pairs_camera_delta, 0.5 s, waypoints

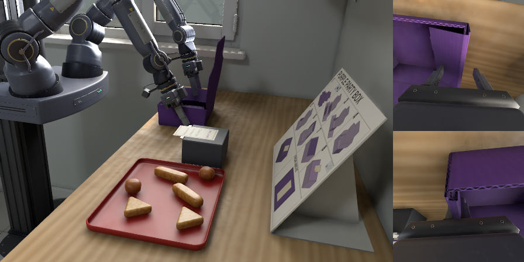R -35 -34 1167, 44 86 24, 18 -35 92, 9. L 3 -163 1368, 24 94 23, 18 -28 94, 72. Base. Camera 437, 5 -92 -38

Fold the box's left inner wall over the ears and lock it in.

R: position x=+0 y=+3 z=+2 rotation rx=-0.7 ry=+0.1 rz=-0.2 grip=-2 | L: position x=+2 y=+29 z=+11 rotation rx=+4.0 ry=+2.5 rz=-6.1 grip=-4 | base forward=+0 left=+0 turn_left=+0.0
